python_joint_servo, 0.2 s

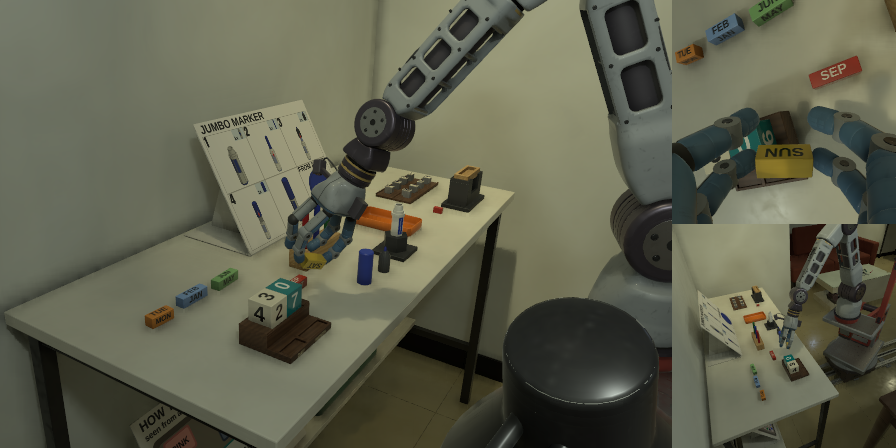R joints 12 19 124 28 12 99, 845 -87 121, 46 0 -89, -65 -68 -34, 36, tips 19 -26 146, 18 26 147, -18 29 147, -18 -29 147. Torso joints 330. Base. Camera 780 825 536, 2 -93 -37, -100 -4 5
arm.servo_j([0.204, 0.323, 2.170, 0.486, 0.204, 1.734])
arm.gripper.move(0.036)
arm.move_thumb(0.019, -0.026, 0.146)
arm.move_index(0.018, 0.026, 0.147)
arm.move_middle(-0.018, 0.029, 0.147)
arm.move_ring(-0.018, -0.029, 0.147)
torso.move(0.330)
base.move(0.000, 0.000, 0.000)

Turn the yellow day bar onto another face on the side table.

arm.servo_j([0.109, 0.308, 2.226, 0.546, -0.022, 1.740])
arm.move_thumb(0.019, -0.026, 0.147)
arm.move_index(0.018, 0.026, 0.146)
arm.move_middle(-0.018, 0.020, 0.145)
arm.move_ring(-0.018, -0.020, 0.146)
